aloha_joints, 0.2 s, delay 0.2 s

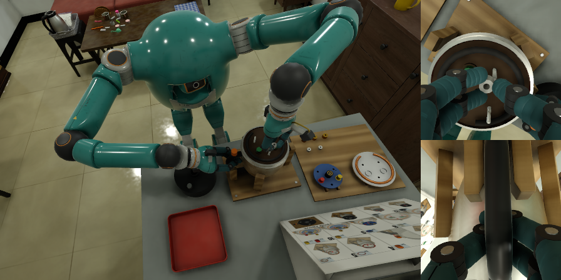R joints 101 54 -70 107 106 -34 -116, 484 98 131, 1 84 -54, -100 1 0, 0, tips 0 14 138, 12 -2 141, -12 -5 141. L joints 141 71 -93 95 -64 94 -5, 512 198 243, -1 1 -100, 53 -85 -1, 4, tips 0 10 145, 12 -11 147, -12 -11 146. Torso joints 375. Base. Camera 798 19 784, -54 1 -84, 19 97 -11
[2.463, 1.239, -1.628, 1.662, -1.110, 1.637, -0.092, 0.03, 0.000, 0.010, 0.145, 0.012, -0.011, 0.147, -0.012, -0.011, 0.146, 1.766, 0.940, -1.230, 1.866, 1.858, -0.589, -2.019, 0.00, 0.000, 0.014, 0.138, 0.012, -0.002, 0.141, -0.012, -0.005, 0.141, 0.375, 0.000, 0.000, 0.000]

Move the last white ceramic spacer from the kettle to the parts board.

[2.465, 1.466, -1.632, 1.715, -1.142, 1.710, -0.471, 0.00, 0.000, 0.007, 0.144, 0.012, -0.010, 0.146, -0.012, -0.009, 0.146, 1.759, 0.948, -1.221, 1.863, 1.873, -0.597, -2.036, 0.00, 0.000, 0.032, 0.122, 0.012, -0.019, 0.131, -0.012, -0.019, 0.133, 0.376, 0.000, 0.000, 0.000]
